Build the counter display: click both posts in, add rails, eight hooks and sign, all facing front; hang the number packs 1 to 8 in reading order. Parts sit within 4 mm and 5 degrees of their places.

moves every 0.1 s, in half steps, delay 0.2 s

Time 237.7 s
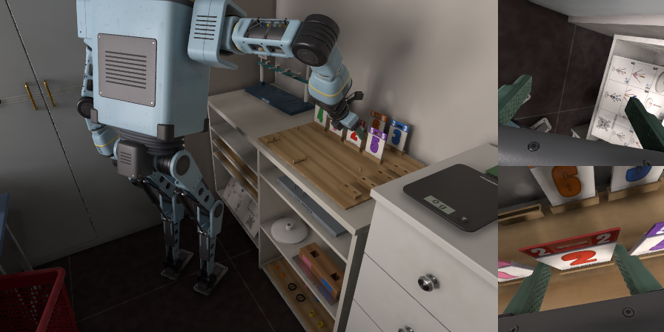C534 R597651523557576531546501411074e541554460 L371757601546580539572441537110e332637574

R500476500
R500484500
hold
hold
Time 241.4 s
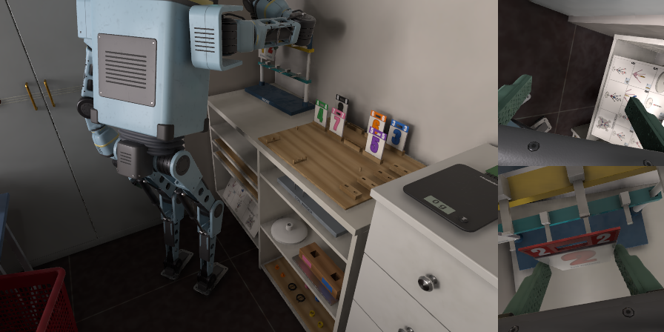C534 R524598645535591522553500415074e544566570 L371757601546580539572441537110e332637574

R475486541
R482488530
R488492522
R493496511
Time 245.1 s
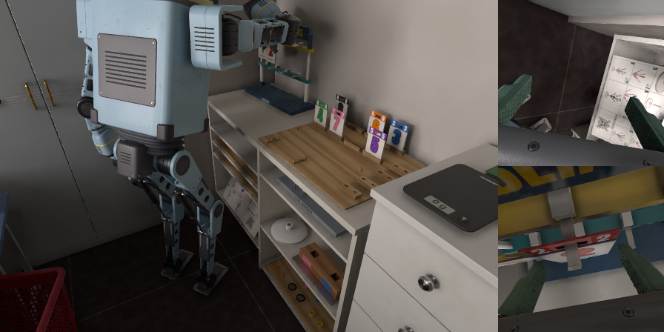C534 R526608661535591523553500415085e535569578 L371757601546580539572441537110e332637574

R488468489
R497478481
R510494471
R521506458501502498500
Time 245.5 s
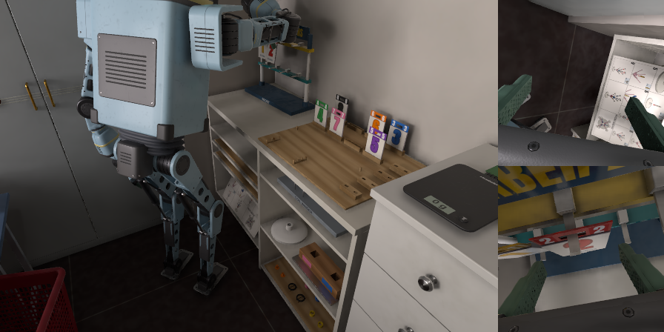C534 R524602660535591523553501415085e535567578 L370757601546580539572441537110e332637574

R529510445e543506455
R536514435501500498500e551506441
R543518424502500499500
R549522416502502499500
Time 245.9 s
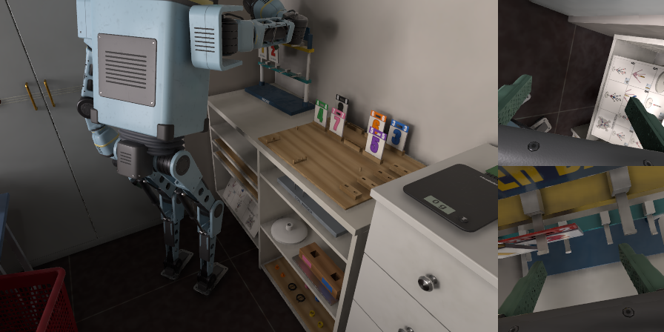C534 R529603649537590523553500415085e545568568 L371757601546580539572441537110e332637574

R552526412501502496500
R552526412
R552524412501502498500e538504402
R552524412503502497500e533500399
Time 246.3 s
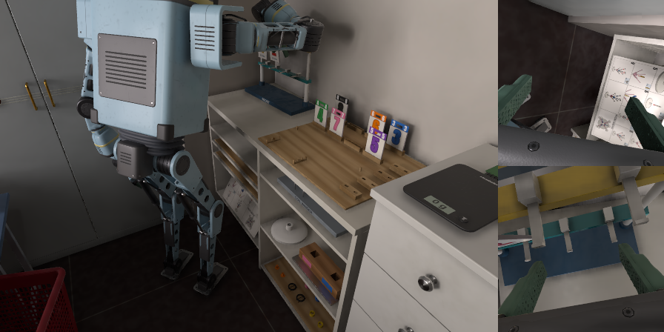C534 R540608630539589525552501415085e556572548 L371757601546580539572441537110e332637574

R552526412e525500395
R554528411501500496500e518502393
R556522413e512492391
R556526413501502496500e506486392
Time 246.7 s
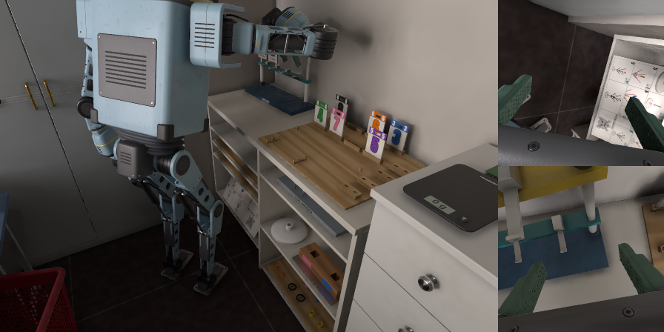C534 R551613611541587526551501414085e562572525 L370757601546580539572441537110e333637574

R558522414503502495500
R559520416503502495500
R559522416503502497500
R561520417503502497500
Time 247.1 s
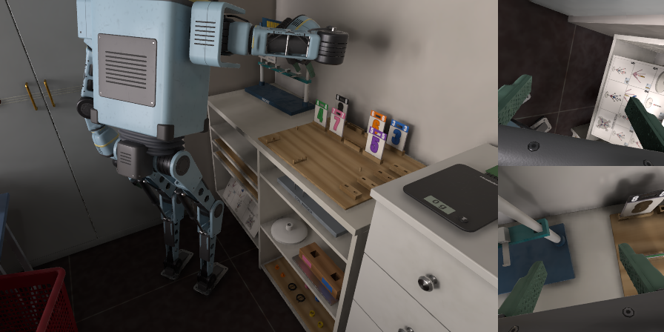C534 R562618594545585527551501414085e562569507 L371757601546580539572441537110e332637574

R562520415503502495500
R560520414
R558520414
R558522414501500498500
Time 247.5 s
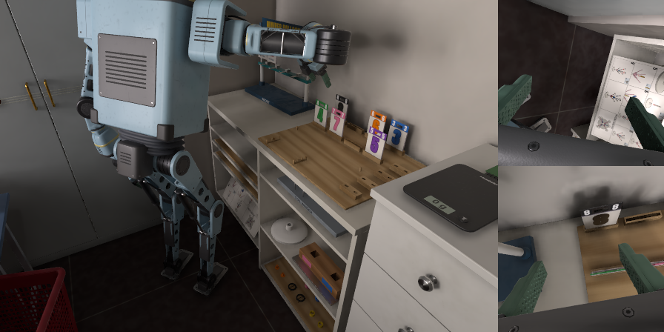C534 R575622575548583529549501413085e557563485 L371757601546580539572441537110e332637574

R560524414
R559524416501502496500e467476454
R561524417503502497500e467480458
R561524417503502497500e472480466
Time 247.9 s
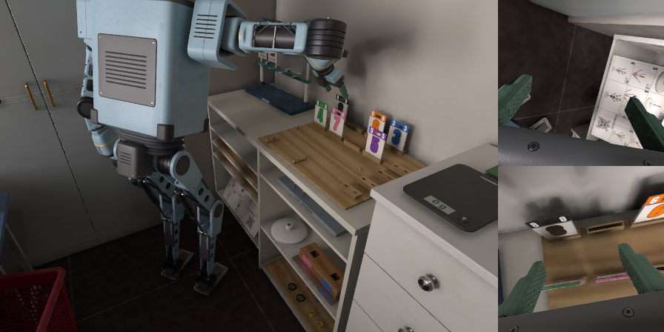C534 R588627556549582529549501413085e549555470 L370757601546580539572441537110e332637574

R562524415501502496500e477482476
R561524417e484486483
R561526419501500496500
R562526419502502494500
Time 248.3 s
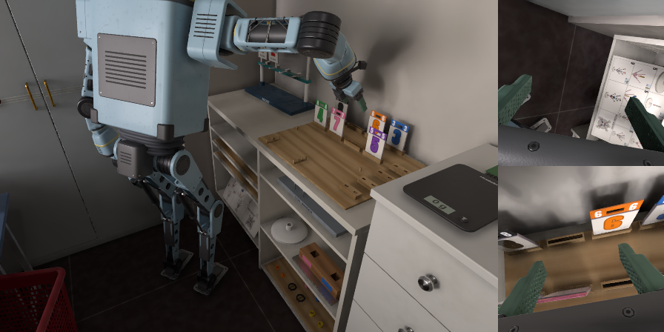C534 R602632538552580530548502412085e542551462 L370757602546580539572441537110e333637574

R564528422501502496500
R561528431503502497500
R554530442
R546530458501502498500
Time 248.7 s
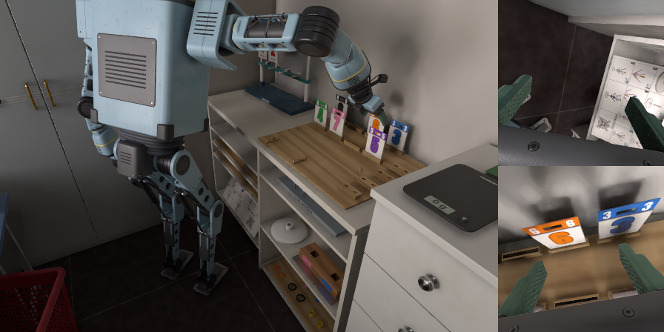C534 R616638520555578530547501412085e542549462 L370757601546580539572441537110e333637574

R540528475
R529526491501500498500
R520524501
R511514505
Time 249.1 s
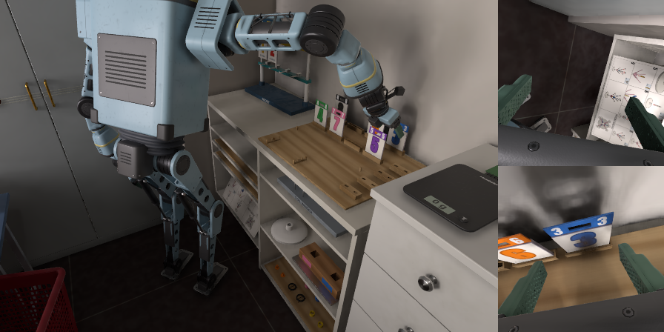C534 R627644511557576531546502411085e546550468 L371757601546580539572441537110e333637574

hold
hold
hold
R507508504
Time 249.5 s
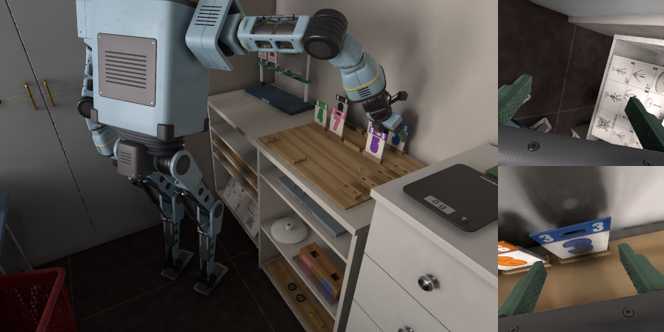C534 R629648511557576531547501412085e549553470 L371757601546580539572441537110e333637574

R514516508
R516518508498500501500
R515516506
R509514504
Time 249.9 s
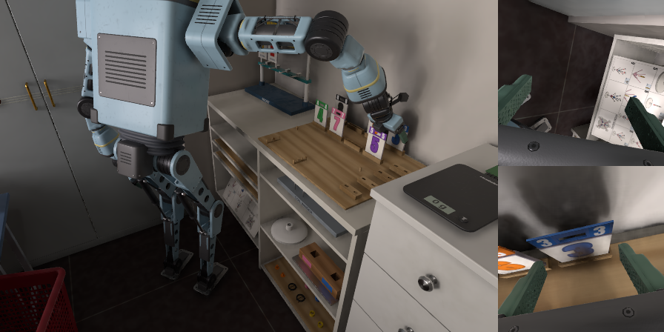C534 R632650513557576531546501411085e551555473 L370757601546580539572441537110e333637574

R509512504
hold
hold
hold
